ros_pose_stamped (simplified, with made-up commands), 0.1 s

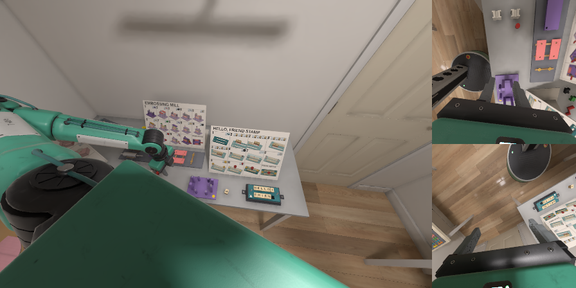R 407 -410 494, 0 0 -100, 0 100 0, 110. L 300 393 215, 1 0 -100, 99 13 1, 40. Base. Head 29 52. Camera 120 36 824, 54 30 -78, 48 -88 0
right_pose: {position: {x: 0.4067, y: -0.4099, z: 0.4942}, orientation: {x: 0.000, y: -1.000, z: -0.001, w: 0.001}}
right_gripper: {position: 0.1100}
left_pose: {position: {x: 0.3000, y: 0.3928, z: 0.2148}, orientation: {x: 0.660, y: 0.751, z: 0.002, w: 0.004}}
left_gripper: {position: 0.0403}
base: {forward: 0.0000, left: 0.0000, turn_left: 0.000}
head: {pan: 0.501, tilt: 0.900}

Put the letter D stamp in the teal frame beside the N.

right_pose: {position: {x: 0.4066, y: -0.4101, z: 0.4942}, orientation: {x: 0.000, y: -1.000, z: -0.001, w: 0.001}}
left_pose: {position: {x: 0.2773, y: 0.4404, z: 0.2152}, orientation: {x: 0.667, y: 0.745, z: 0.002, w: 0.004}}
base: {forward: -0.0001, left: -0.0002, turn_left: 0.000}
